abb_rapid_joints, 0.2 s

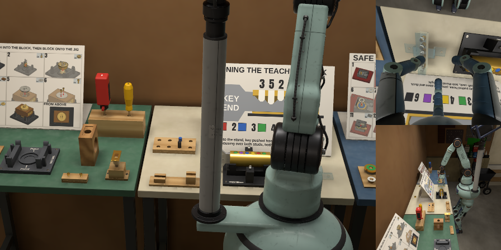R joints 10 16 137 0 23 -77, 323 -59 111, 0 -1 -100, 39 92 -1, 62, tips 0 -39 147, 34 20 147, -34 19 147. Torso joints 318. Base. Camera -1268 193 1163, 85 5 -53, 7 -100 1
MoveAbsJ [9.7,16.0,136.7,0.1,23.0,-76.7], vmax, fine, tool0;
g_MoveTo 61.6;
Set_thumb [0.0,-38.7,146.7];
Set_index [33.5,19.7,146.5];
Set_middle [-33.7,19.4,146.5];
Set_torso [318.5];
Set_base [0.0,0.0,0.0];

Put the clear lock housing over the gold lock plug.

MoveAbsJ [13.0,16.9,136.3,2.1,22.5,-90.3], vmax, fine, tool0;
g_MoveTo 61.3;
Set_thumb [0.0,-38.6,146.7];
Set_index [33.3,20.0,146.4];
Set_middle [-33.7,19.6,146.4];
